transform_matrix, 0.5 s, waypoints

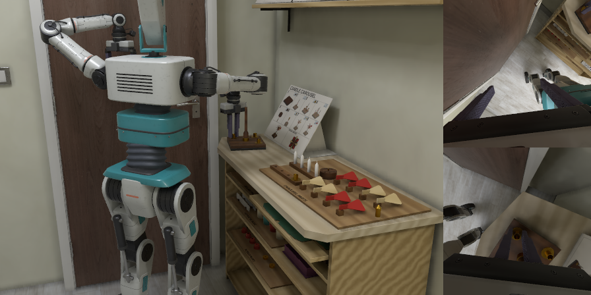R 554 -115 891, 0 1 -100, 84 -54 0, 25. L 262 326 1198, 0 0 -100, 0 -100 0, 128. Base. Camera -1441 -1078 1492, 85 44 -29, 46 -89 -1
right matrix: 0.537 0.843 0.003 0.554 0.843 -0.537 0.009 -0.115 0.009 -0.003 -1.000 0.891; gripper: 0.025
left matrix: 1.000 0.000 0.000 0.262 0.000 -1.000 0.000 0.326 0.000 0.000 -1.000 1.198; gripper: 0.128
base: 0.000 0.000 0.000

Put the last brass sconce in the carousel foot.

right matrix: 0.537 0.843 0.003 0.554 0.843 -0.537 0.012 -0.115 0.012 -0.004 -1.000 0.907; gripper: 0.032
